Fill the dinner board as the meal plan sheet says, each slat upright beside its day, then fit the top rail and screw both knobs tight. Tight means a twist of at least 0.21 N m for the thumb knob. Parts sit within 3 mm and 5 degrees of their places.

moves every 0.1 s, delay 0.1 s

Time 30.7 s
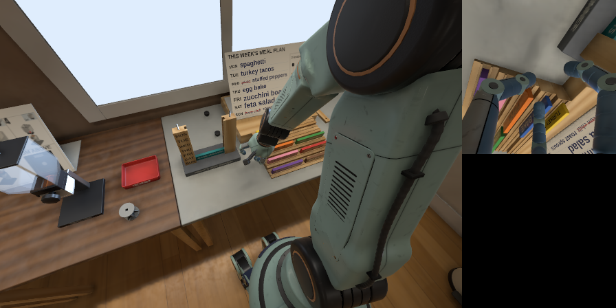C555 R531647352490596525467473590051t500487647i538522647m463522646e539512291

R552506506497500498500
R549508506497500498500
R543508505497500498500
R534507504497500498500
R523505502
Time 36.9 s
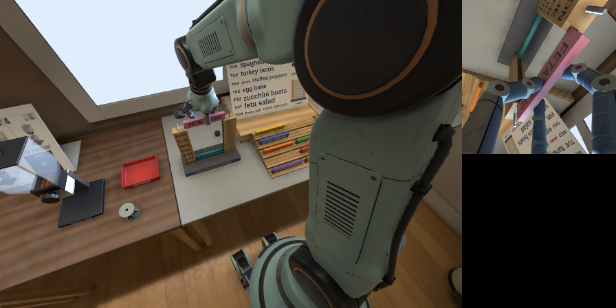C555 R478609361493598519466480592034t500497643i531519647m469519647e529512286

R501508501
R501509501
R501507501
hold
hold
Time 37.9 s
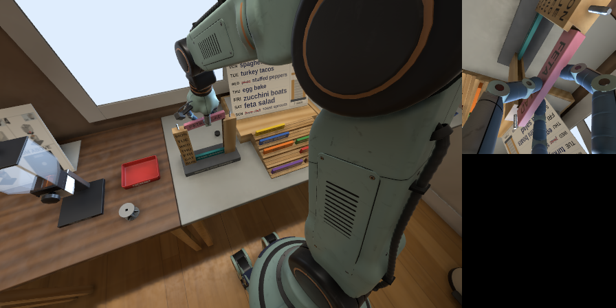C555 R478607361493598519466480592034t500496643i531519647m470519647e529512285

hold
R500500500
hold
R501500500499500500500
R501503501495500505500
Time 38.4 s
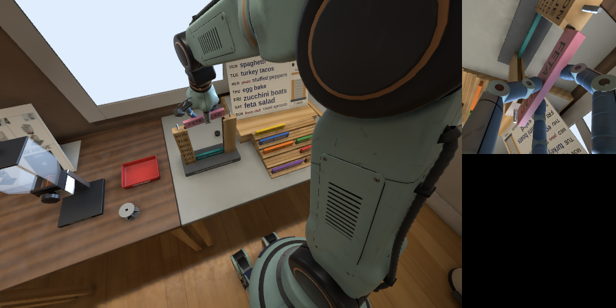C555 R478606361493598519466480592034t500496643i530519647m470519647e529512285

R501505501492501509500
R501505502494501508500
R501505501
R500506500
R500508500
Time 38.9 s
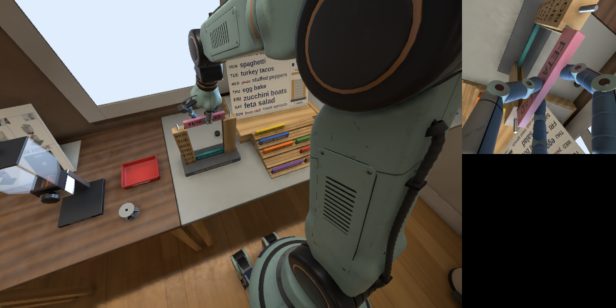C555 R478608362484598511469485594033t500496643i531518647m470519646e530512287

R500510500
R501510500
R501507500
hold
hold
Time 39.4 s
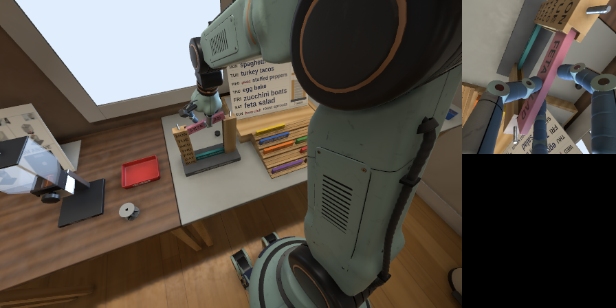C555 R478612361484598511468485594032t500496643i530516646m471519646e529513288

R500494500
R499486500
R497482499
R496482498
R494485498
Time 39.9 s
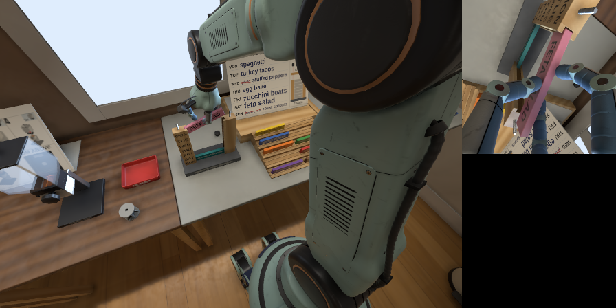C555 R477607361484598511468485594031t500496644i529516646m471518646e530512286

R493488498
R495496498
R497503498500500499500
R498507499501500498500
R499508500501500496500
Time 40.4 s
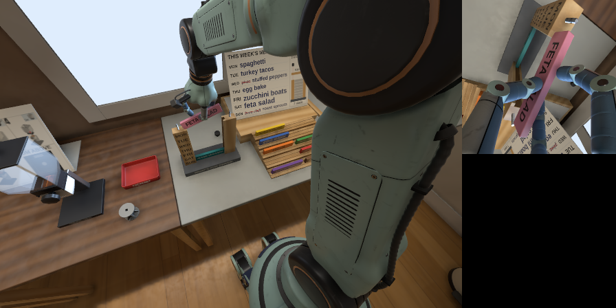C555 R475603361485598511469484594031t500497642i527518646m470517646e529512286

R499509500501499495500
R499510500502499495500
R500511499502500495500
R500511499501500495500i501489500
R499509499500500496500
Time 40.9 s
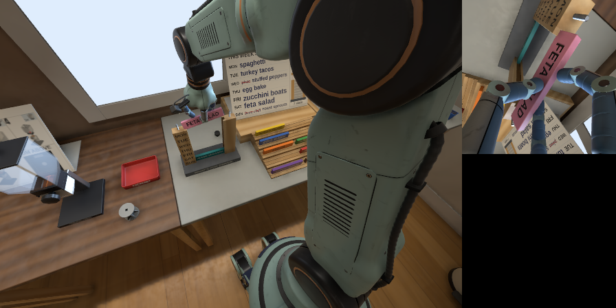C555 R476606361492599515467483593031t500498642i525519644m468517647e528512287

R499507499i504490501
Rm506491497
Ri505492501
hold
R499503498
R499499498
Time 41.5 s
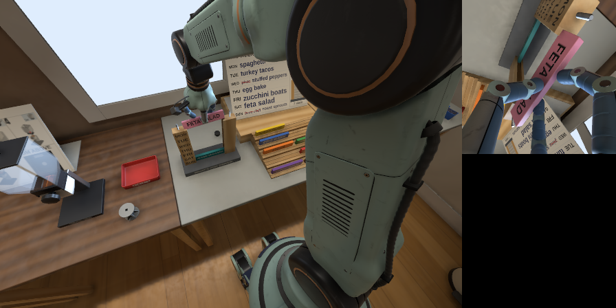C555 R476606361493599515467484593031t500498642i525520644m469518647e528512286

R499498499501500499500
R500499500503499502500
R501500499505499505500
R502500499506499507500
R502500500506499508500i503492500m504491498
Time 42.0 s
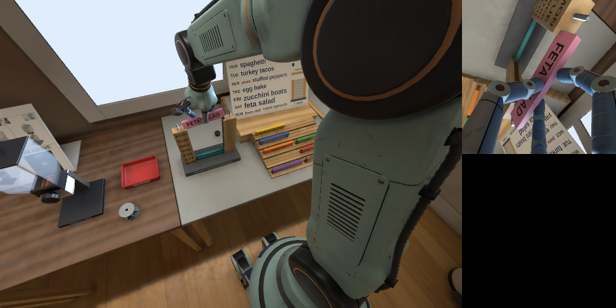C555 R476605361485596522467474591031t500498642i527519645m470518647e531510283

R502500500506499508500
R503501500506498508500i502493499
R502501500506498508500
R501501500506499508500
R502501500505499506500
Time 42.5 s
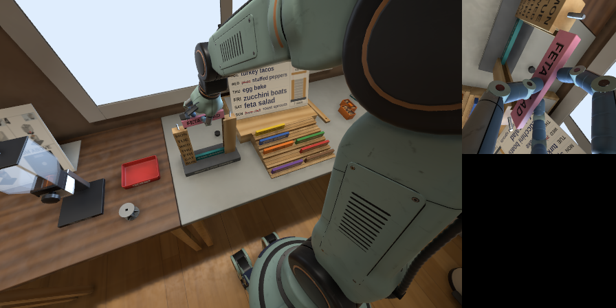C555 R477606361471591531469461587031t500498642i527519645m470518647e536508277

hold
hold
hold
R500501499502498502500
R501503498503497503500
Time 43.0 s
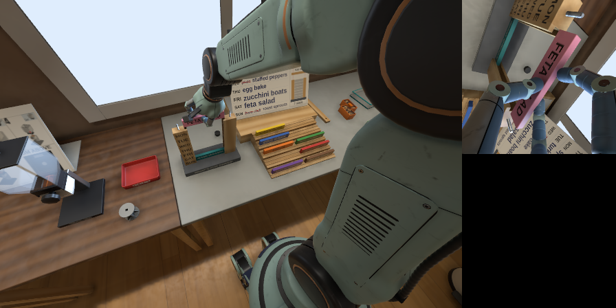C555 R477606361467589533469457585031t500498642i527519645m470518647e537507276

R502505498502498502500
R501506500
R500508500
R500508500
hold
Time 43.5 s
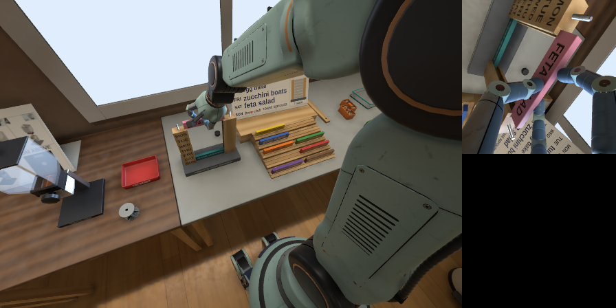C555 R478610361465587534469455584031t500498642i527519645m469518647e536508276

R499503500
hold
hold
R499507500501500499500
R499513500
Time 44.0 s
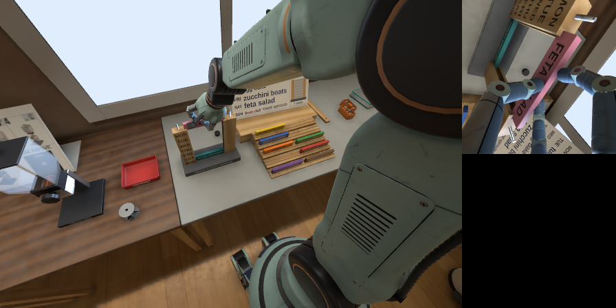C555 R477611361465587534468455583031t500498642i527519645m469518647e536508277

R499515500501500499500
R499513500501501499500
R499509500501501499500
hold
hold
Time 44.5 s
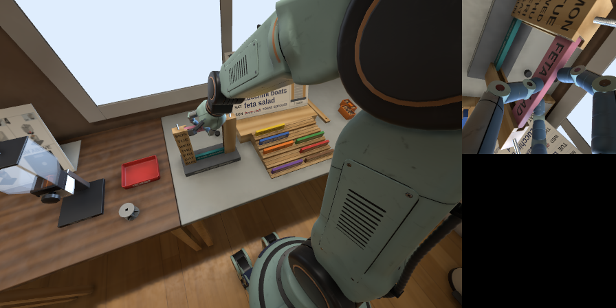C555 R477616361467587536468454583031t500498642i527519645m469518647e534509279

hold
Ri507504500
hold
Ri508504501
Ri508505501
Ri507504500
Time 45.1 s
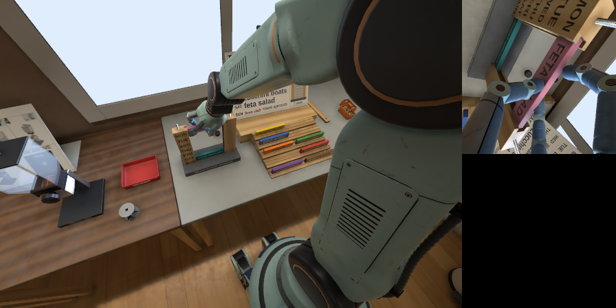C555 R478616360467587536468454583038t500498642i536525645m469518647e534509279

Ri503502499
hold
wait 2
R499505501498500498500
R499511502496500496500
R498515502494500495500
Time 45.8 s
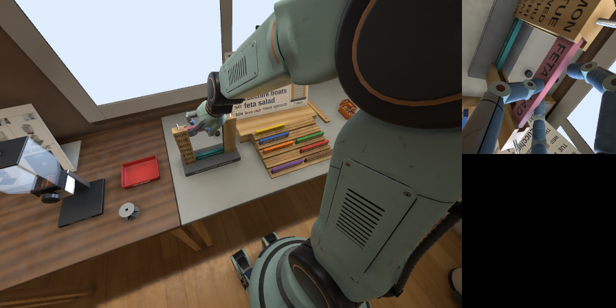C555 R478618361469589534466456583039t500500641i538526644m469518647e533510282

R498517502494501495500i500498501
R498518502494501495500i499496501
R498517502494500495500i499494501
R498517502494500494500i499493500
R498517502494500494500t500508495i499492499
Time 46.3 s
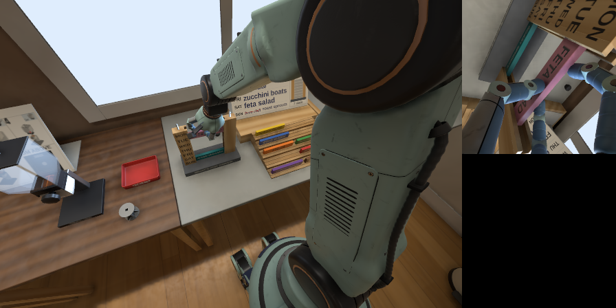C555 R478626360477594524463469587039t500499641i538526645m469519647e528514289

R498514502495500495500i498492498m503492498
R499512502496500496500
R499508501497500497500
hold
hold
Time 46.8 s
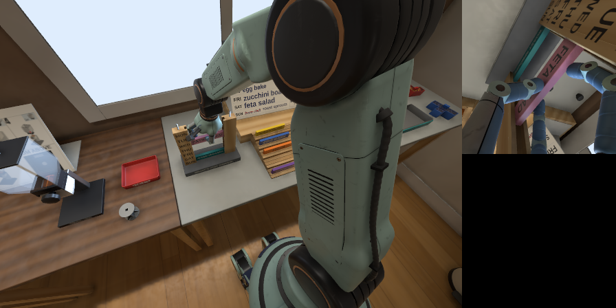C555 R477632361484597516461479589039t500498642i538525644m469518647e525517294

hold
R499510501
R499521501
R499530501
R500533501
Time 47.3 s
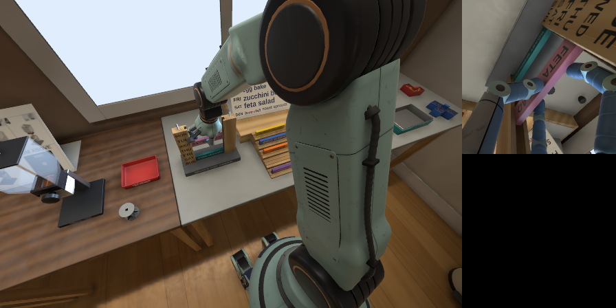C555 R477638361484597516461479589039t500498642i538525644m469518647e522519298

R500533501
R499529501
R499521501
R499514501
R500507501
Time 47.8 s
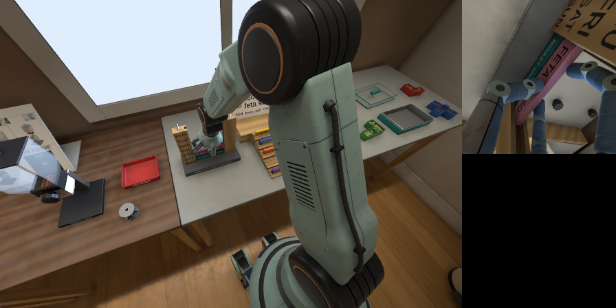C555 R477652361484597516461479589039t500498642i538524644m469518646e518525304

hold
hold
Rt500495500i498495502m493504500
Rt500494499i499493502
Ri500491502m492505500
Rt500493500i500491502m495503500
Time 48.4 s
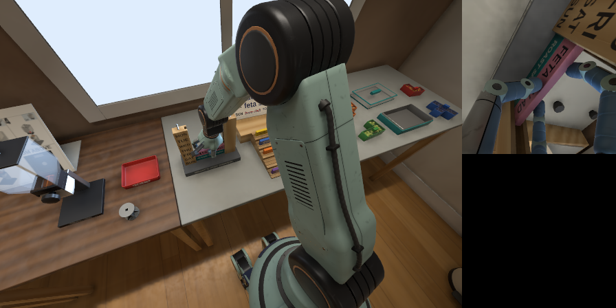C555 R477653361484597516461479589045t500494641i538522646m464521646e518525304

R500500499t500493502i499492502m499501500
Rt500498502m501499500
Rt500502501i498495500
Rt500504500i499497498
Ri501500498
